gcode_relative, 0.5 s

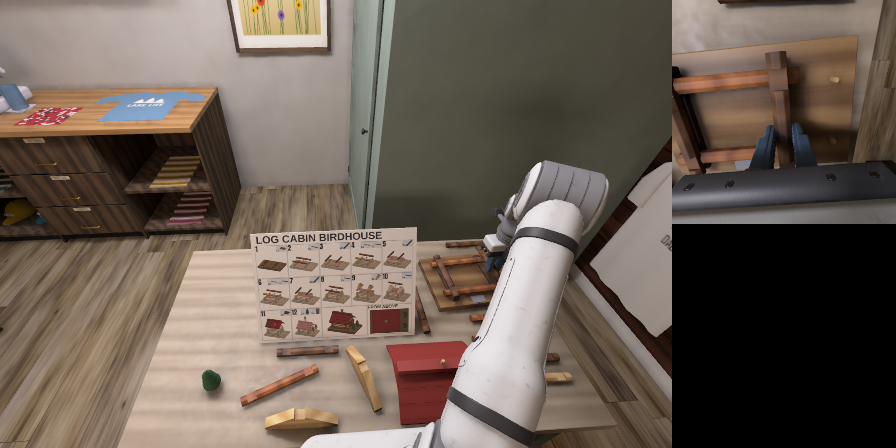R 592 -371 74, 0 0 -100, 7 -100 0, 19. Base. Head -4 42. Camera 8 145 793, 75 -5 -66, -6 -100 0

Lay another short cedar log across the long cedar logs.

G91 G1 X-0.1 Y1.1 Z-22.8 A0.0 B0.0 C0.5 S9.9
